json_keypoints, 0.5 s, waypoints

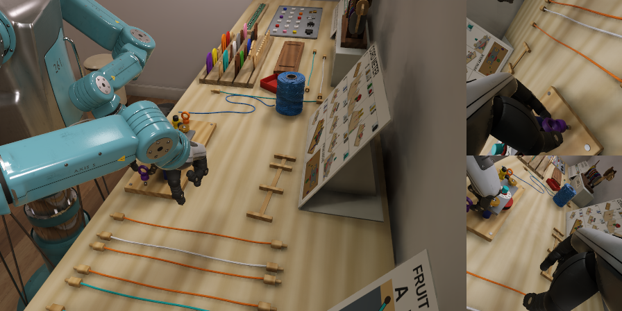R 390 -340 152, 0 0 -100, 62 79 0, 25, tips 15 19 124, 15 75 125, 7 43 74. L 291 -148 69, -6 24 -97, -90 41 15, 11, tips 16 -28 124, 15 -63 125, 6 -45 63. Base. Camera 376 -909 643, 14 79 -59, 98 -18 -1
{"right": {"points": [389.9, -340.8, 272.5, 375.7, -357.9, 152.5, 403.4, -322.5, 152.5], "thumb": [15.2, 19.0, 124.2], "index": [15.3, 74.8, 125.2], "middle": [6.6, 43.1, 74.4]}, "left": {"points": [297.3, -176.0, 185.1, 276.5, -141.2, 71.0, 304.9, -154.0, 66.3], "thumb": [16.5, -27.5, 124.1], "index": [15.5, -63.3, 125.0], "middle": [6.3, -44.6, 62.6]}, "base": [0.0, 0.0, 0.000]}

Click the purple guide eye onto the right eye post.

{"right": {"points": [390.4, -340.1, 272.2, 376.0, -357.6, 152.3, 403.7, -322.5, 152.2], "thumb": [15.1, 18.9, 124.2], "index": [15.4, 74.2, 125.2], "middle": [6.6, 43.1, 74.5]}, "left": {"points": [299.3, -176.6, 176.9, 280.7, -143.5, 62.6, 298.6, -151.6, 59.1], "thumb": [17.3, -36.5, 122.0], "index": [16.2, -56.6, 123.6], "middle": [6.3, -44.7, 62.5]}, "base": [-0.5, 0.0, -0.001]}
